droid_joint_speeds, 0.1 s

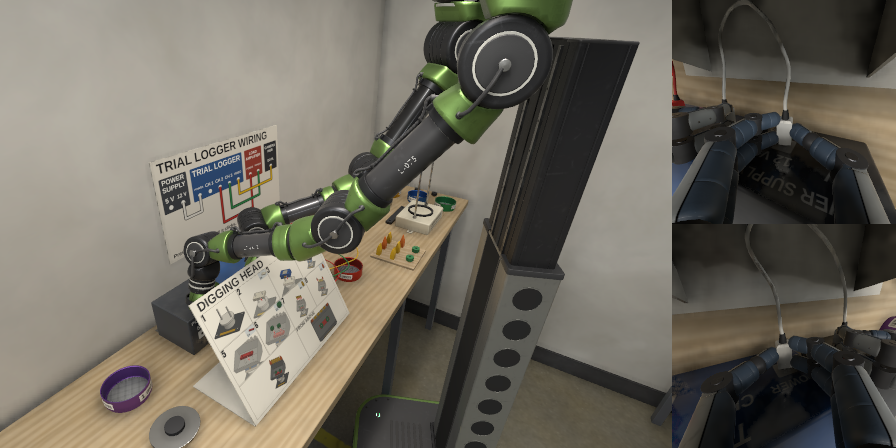R joints -26 26 51 -13 -87 -41, 569 36 63, 18 37 -91, 30 86 41, 10, tips 0 -14 144, 12 13 146, -12 13 146. L joints -8 31 44 -17 -70 -104, 608 126 63, -18 -35 -92, 41 82 -40, 9, tips 0 14 144, 12 -12 146, -12 -12 146. Torso joints 835. Base. Camera 240 844 766, 10 -88 -47, -99 -13 4

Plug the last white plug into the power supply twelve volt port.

[0.00, 0.01, -0.03, 0.00, 0.01, 0.00, 1.00, 0.000, 0.010, -0.005, 0.000, 0.000, 0.000, 0.000, 0.000, 0.000, 0.00, 0.02, -0.04, 0.00, 0.01, 0.00, 1.00, 0.000, 0.000, 0.000, 0.000, 0.000, 0.000, 0.000, 0.000, 0.000, 0.000, 0.000, 0.000, 0.00]
